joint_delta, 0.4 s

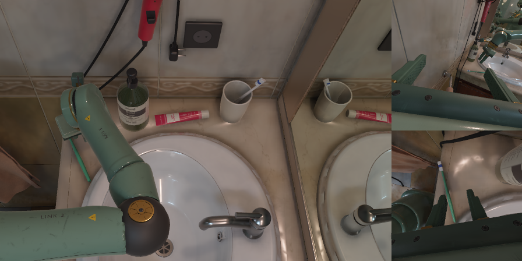R joints -47 87 39 120 -120 72 -16, 388 -416 100, 28 13 -95, 42 -91 -1, 38. L joints 42 43 -24 132 -113 57 -27, 428 66 338, 37 -92 -16, -93 -36 -7, 110. Torso joints 371. Camera -131 -565 1015, 49 -12 -86, -6 -99 10

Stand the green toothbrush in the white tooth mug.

R431694390471531246743500 L504500500502499502504500 T498
